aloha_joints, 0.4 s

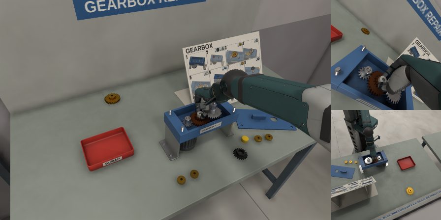R joints 42 19 96 28 0, 512 -388 149, 0 0 -100, 74 -67 0, 9, tips 15 30 124, 15 64 126, 7 44 67. Torso joints 480. Base. Camera 363 178 699, 33 -64 -69, -88 -48 3
[0.735, 0.329, 1.674, 0.496, -0.001, 0.10, 0.015, 0.030, 0.124, 0.015, 0.064, 0.126, 0.007, 0.044, 0.067, 0.480, 0.000, 0.000, 0.000]

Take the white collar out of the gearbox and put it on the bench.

[0.733, 0.269, 1.692, 0.537, 0.000, 0.00, 0.016, 0.035, 0.123, 0.016, 0.057, 0.124, 0.006, 0.044, 0.066, 0.480, 0.000, 0.000, 0.000]
